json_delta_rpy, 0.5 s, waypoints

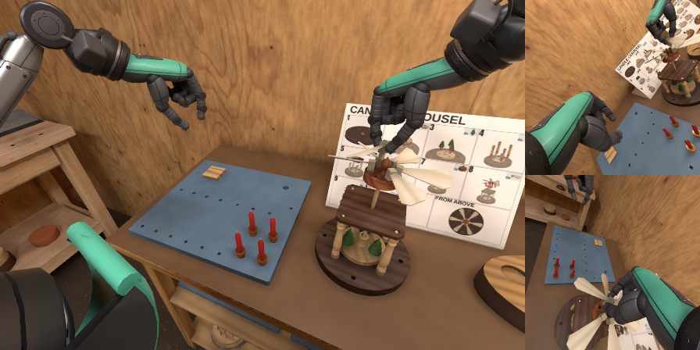R 504 108 312, -8 4 -100, 37 93 1, 1, tips 16 35 124, 16 57 125, 7 45 63, -10 43 56, -22 42 51. L 375 427 335, 25 -7 -97, -93 26 -26, 10, tips 15 -29 124, 15 -65 125, 7 -43 74, -10 -40 66, -22 -39 59. Base. Head 36 32. Camera 108 53 508, 64 50 -58, 59 -80 -5

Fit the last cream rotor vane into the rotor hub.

{"right": {"position": {"x": -3.1, "y": 1.2, "z": -24.1}, "rotation": {"roll": 0.0, "pitch": 0.2, "yaw": -0.1}, "grip": 0.00, "thumb": {"thumb_x": 1.6, "thumb_y": 11.8, "thumb_z": -3.9}, "index": {"index_x": 1.5, "index_y": -11.2, "index_z": -4.4}, "middle": {"middle_x": 0.0, "middle_y": 0.0, "middle_z": -0.2}, "ring": {"ring_x": -0.3, "ring_y": -0.6, "ring_z": 0.2}, "little": {"little_x": 0.6, "little_y": -0.5, "little_z": 0.3}}, "left": {"position": {"x": -0.1, "y": 0.4, "z": 0.1}, "thumb": {"thumb_x": 0.0, "thumb_y": 0.4, "thumb_z": -0.3}, "index": {"index_x": -0.2, "index_y": 0.2, "index_z": -0.1}, "middle": {"middle_x": -0.1, "middle_y": -0.6, "middle_z": 0.0}, "ring": {"ring_x": -0.1, "ring_y": 0.0, "ring_z": -0.1}, "little": {"little_x": 0.5, "little_y": -0.5, "little_z": -0.2}}, "base": {"forward": -0.1, "left": 0.0, "turn_left": 0.0}}
